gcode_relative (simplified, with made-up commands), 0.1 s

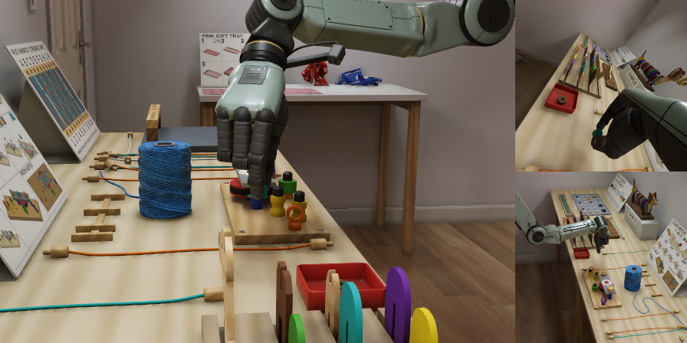R 578 346 110, 1 6 -100, 20 98 6, 4, tips 20 40 148, 21 73 150, 8 53 83, -13 50 73. Camera 514 1228 318, 7 -97 -21, -100 -8 1

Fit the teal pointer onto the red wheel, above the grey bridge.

G91 G1 X1.5 Y-12.3 Z1.0 A0.0 B-0.1 C-3.3 S0.0
